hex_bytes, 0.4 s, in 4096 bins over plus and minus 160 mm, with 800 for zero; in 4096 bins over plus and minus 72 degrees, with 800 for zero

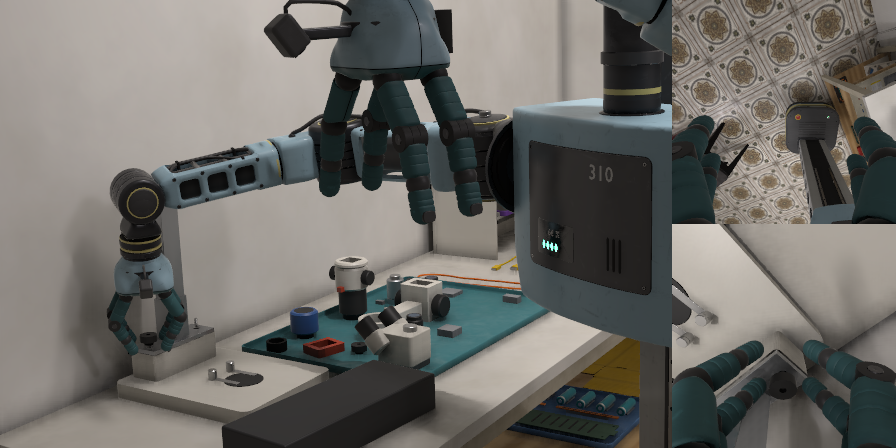R -299 480 1537, -4 99 14, -97 0 -22, 32, tips 18 -24 131, 19 24 131, -19 24 131, -19 -24 131. L 35 137 771, 0 100 0, -47 0 88, 112, tips 19 66 131, 19 -66 131, -19 -66 131, -19 66 131. Base. Camera 567, -1 20 98, 100 5 0

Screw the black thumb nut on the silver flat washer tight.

7EA80F807805800819D7F8008758008007BB7FF80077F80180086B800805800802800800800000800800800800800800800800800800800800800800800
